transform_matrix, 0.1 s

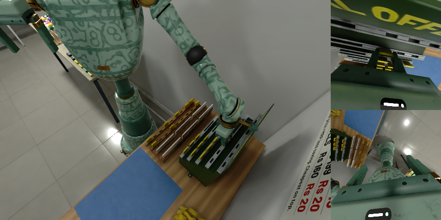R 341 -65 714, 0 0 -100, 0 -100 0, 110. L 442 579 323, 17 18 -97, 74 -67 0, 35. Base. Camera 728 337 959, -57 -5 -82, -3 100 -3
right matrix: 1.000 0.001 -0.001 0.341 0.001 -1.000 0.001 -0.065 -0.001 -0.001 -1.000 0.714; gripper: 0.110
left matrix: 0.653 0.738 0.168 0.442 0.716 -0.674 0.182 0.579 0.248 0.001 -0.969 0.323; gripper: 0.035
base: 0.000 0.000 0.000

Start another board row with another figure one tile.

right matrix: 1.000 0.000 -0.001 0.342 0.000 -1.000 0.000 -0.065 -0.001 0.000 -1.000 0.714
left matrix: 0.653 0.738 0.167 0.443 0.716 -0.674 0.182 0.579 0.248 0.001 -0.969 0.322; gripper: 0.050
